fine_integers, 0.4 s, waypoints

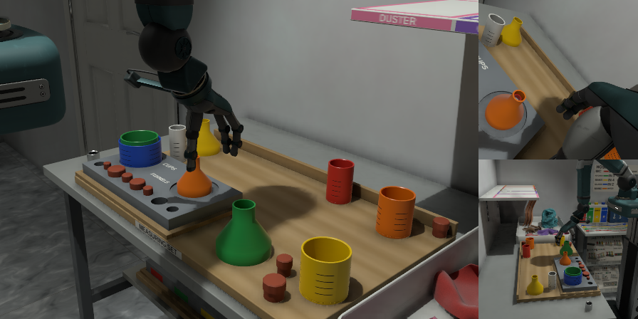R 458 96 147, 0 0 -100, 98 20 0, 86, tips 15 -4 124, 21 98 125, 4 97 125. Base. Camera -62 -587 477, 61 71 -37, 76 -65 1
45814,9604,14684,19824,24347,-43,8647,1522,-397,12446,2112,9759,12514,385,9742,12549,0,0,0

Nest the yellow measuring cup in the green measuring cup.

45670,-7074,14693,24476,19726,-30,8552,1541,-337,12422,2118,9765,12511,384,9693,12523,19,0,1
